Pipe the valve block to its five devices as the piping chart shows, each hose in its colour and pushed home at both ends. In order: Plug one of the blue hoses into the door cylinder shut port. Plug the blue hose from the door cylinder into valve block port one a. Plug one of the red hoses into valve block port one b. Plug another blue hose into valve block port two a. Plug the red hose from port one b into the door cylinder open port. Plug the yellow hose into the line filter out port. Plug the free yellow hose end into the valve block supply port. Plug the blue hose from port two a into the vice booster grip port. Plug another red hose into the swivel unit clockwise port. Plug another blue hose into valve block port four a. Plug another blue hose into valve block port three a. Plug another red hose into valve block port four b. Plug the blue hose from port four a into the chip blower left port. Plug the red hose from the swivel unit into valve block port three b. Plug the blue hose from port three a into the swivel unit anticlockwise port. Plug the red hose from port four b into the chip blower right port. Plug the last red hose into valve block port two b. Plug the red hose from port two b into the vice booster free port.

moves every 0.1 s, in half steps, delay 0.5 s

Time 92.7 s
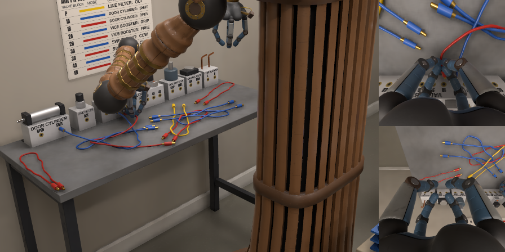C524 R539623758492599507400492504033t500474678i526500679m500526679r474500679e636602739 L435682709496600504496504400003t500510679i511498680m500487678r489502672e435626602

L492496506
L490498505
L488498507502500501500
L485498508
L483496507m500535472
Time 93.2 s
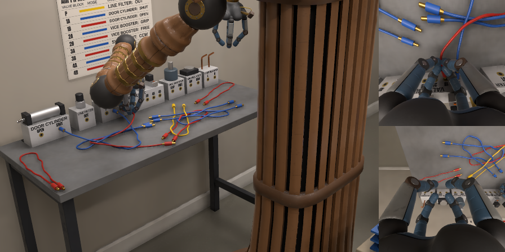C524 R539623758492599507400492504033t500474678i526500679m500526679r474500679e636602739 L432680712497600504482504402003t500510680i511498680m500487678r489502672e432622604

Lm498531476
Lm498530476
hold
hold
L489496501
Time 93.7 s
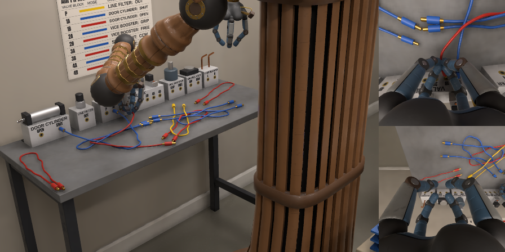C524 R539623757492599508400492504033t500474678i526500679m500526679r474500679e636602739 L432680712497600504482503402000t500511680i512499680m502492675r489504671e432621606

L495496494
L503498489
L508498486
L508498486
L510498488t500475483i463501474m499524482r515496490
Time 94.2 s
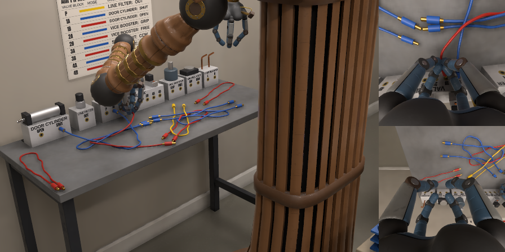C524 R539623757492599508400492504033t500474678i526500679m500526679r474500679e636602739 L431680712498600504482503402000t500511680i512500680m501493675r489504671e432621606

L507498492t500480488i471501482m499516489r507496496
Lt500484491i477501486m499511493r502496499
Li476501486
Lr503497498
Lt500483490
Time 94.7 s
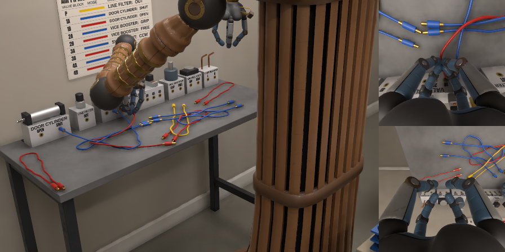C524 R539623758492599507400492504033t500474678i526500679m500526679r474500679e636602739 L433680710497600505482504402000t500511680i512499680m501493675r489504671e432623603

hold
L501498496
L508498488500494500500
L515498477500488500500
L513500477500484500500e504512487
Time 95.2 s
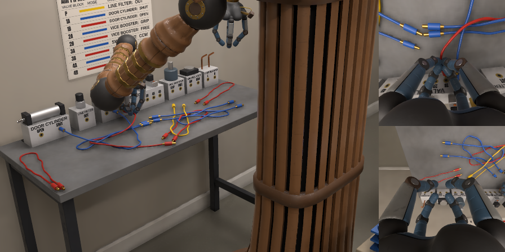C524 R539623758492599507400492504033t500474678i526500679m500526679r474500679e636602739 L433680710496600505482504402000t500512681i512499681m501492675r488502672e433624603

L505504483500482500500
L497506497500486500500
L489504509
L491502510
hold
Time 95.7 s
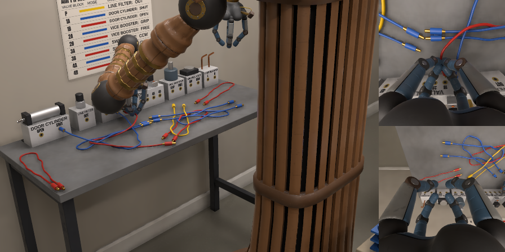C524 R539623758492599507400492504033t500474678i526500679m500526679r474500679e636602739 L435679707496600505488504401000t500511680i512499681m501492675r488502672e434626601

hold
hold
L499498498
hold
hold
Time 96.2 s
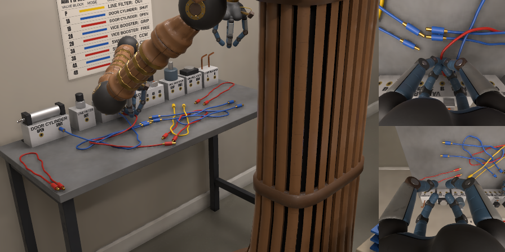C524 R539624758492599507400492504033t500474678i526500679m500526679r474500679e636602739 L434681708496600504496504400000t500511680i512499681m501492675r488502672e434626601

L499500498
hold
L499498498
hold
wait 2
L499492502505512504500
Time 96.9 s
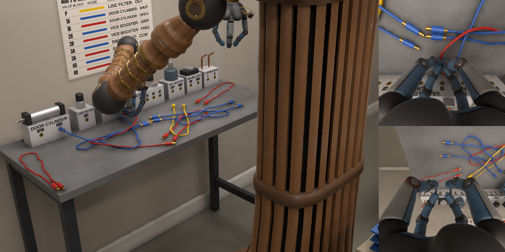C524 R539623758492599507400492504033t500474678i526500679m500526679r474500679e636602739 L434681708496600504496504400000t500511680i512499681m501492675r488502672e434626601

L498488508510522507500
L495490509510518507500t500482489i474501484m499514491r506498497
L493494510508512507500t500479487i470501480m499518488r509498494
L491496510t500476485i466501477m499522485r513498492
L491498508t500474482i463501473m499525481r516498489
L494498505t500475483i464501475m499524483r515498490
L493498504t500479487i470501480m499518488r508498494
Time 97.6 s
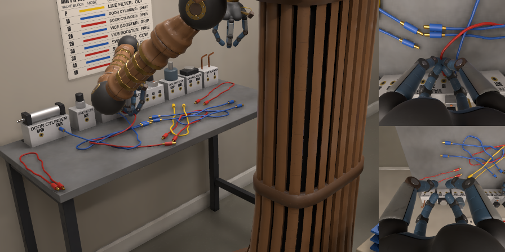C524 R539623758492599507400492504033t500474678i526500679m500526679r474500679e636602739 L433680709493599508487507401000t500511680i512499681m501492675r488502672e433626600

L489498503t500477485i466501477m499521485r512498492
L487498502t500474482i463501473m499525482r515498489
L493500502t500471480i459501470m499528479r518498487
Lt500469477i456501465m499531475r521498484
L498496499502500501500t500469478
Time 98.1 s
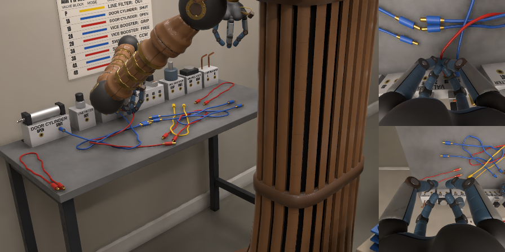C524 R539623758492599507400492504033t500474678i526500679m500526679r474500679e636602739 L432679712491599512481510402000t500511680i512499680m501492675r489502672e433625600

hold
Li457501466
L496500499
L495502496507500504500
L493502494514500510500
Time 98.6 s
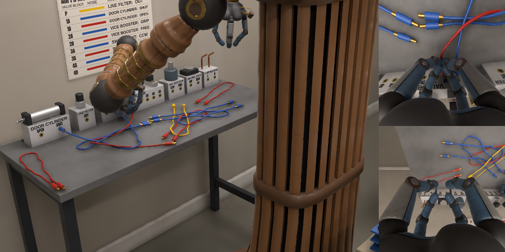C524 R539623758492599507400492504033t500474678i526500679m500526679r474500679e636602739 L430679713491599512482510402000t500511680i512499680m501493675r490502671e432625601

L491502495512500508500
L491500502
L490496505
L488496507501498502500
L485496508
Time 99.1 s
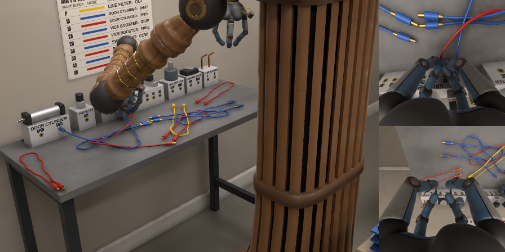C524 R539623758492599507400492504033t500474678i526500679m500526679r474500679e636602739 L430680713490599514481512403000t500511680i512499680m501493675r490502671e433626599

L485496508e491488508
L488498507m499530476
L486496506
hold
L488498505
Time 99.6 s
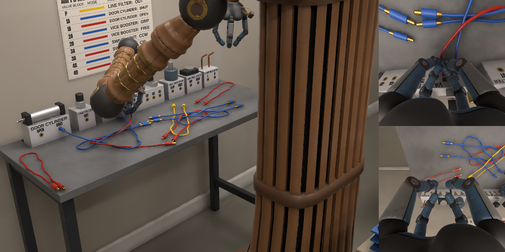C524 R539623757492599507400492504033t500474678i526500679m500526679r474500679e636602739 L429680713487597519481516403000t500511680i512499680m501493675r490502671e433627596

hold
hold
L489496503
hold
hold
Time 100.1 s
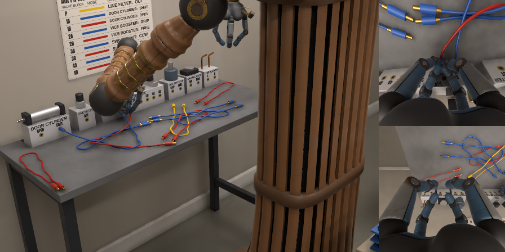C524 R539623757492599508400492504033t500474678i526500679m500526679r474500679e636602739 L428680714487597519481516403000t500512681i512499680m501493675r491501670e432626597

L486496506
hold
L486498506
hold
Lr519499486
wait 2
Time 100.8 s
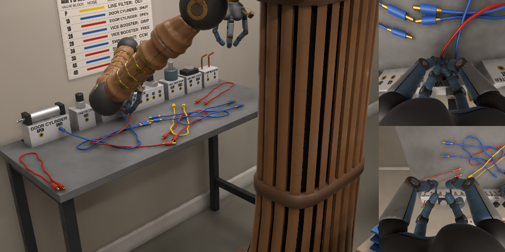C524 R539623757492599508400492504033t500474678i526500679m500526679r474500679e636602739 L428679714487597518481516403000t500512681i512500680m501493675r491501670e432626598

L489498501t500472480i461500470m498526479r516499488
L492498498t500488490i481500485m498509492r504499498
Lt500510499i506501497m499489502r489499506
L492496500t500511498i514500499m498481504r483499508
Lt500513499i514500499m498480505r482499509
L497500497500498500500t500508500i511500500m499489503r482499508
L501498496495492494500t500503500i504500500r487497505
L501496496488486490500i500500501r487497504
